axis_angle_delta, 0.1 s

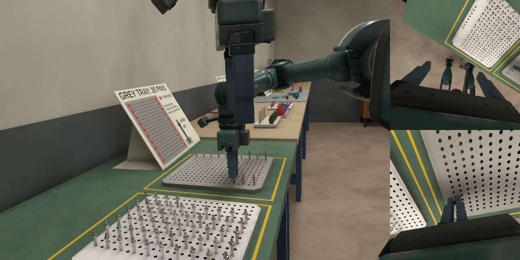R 380 -260 43, 0 0 -100, -32 -95 0, 7. L 397 126 268, 0 0 -100, 0 -100 0, 110. Base. Camera 436 520 319, 5 -98 -19, -100 -4 -7

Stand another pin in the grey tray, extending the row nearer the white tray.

right position: 0.0 0.0 -0.1; gripper: 0.0
